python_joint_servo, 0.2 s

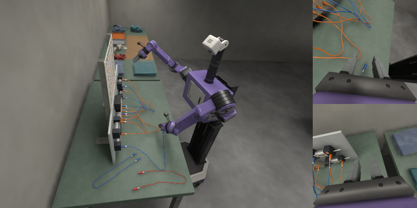R joints 151 113 69 110 42 101 -23, 443 -592 303, 72 -15 -67, -20 -98 0, 28. L joints 145 21 12 128 -138 38 -150, 388 66 99, -2 -76 -65, -100 3 -1, 46. Torso joints 743. Base. Camera 771 780 954, -31 -71 -64, -94 33 8
right.servo_j([2.628, 1.967, 1.205, 1.922, 0.741, 1.759, -0.410])
right.gripper.move(0.028)
left.servo_j([2.532, 0.369, 0.213, 2.231, -2.410, 0.660, -2.622])
left.gripper.move(0.046)
torso.move(0.743)
base.move(0.000, 0.000, 0.000)

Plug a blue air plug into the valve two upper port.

right.servo_j([2.628, 1.969, 1.205, 1.924, 0.739, 1.759, -0.407])
left.servo_j([2.493, 0.302, 0.163, 2.127, -2.579, 0.844, -2.657])
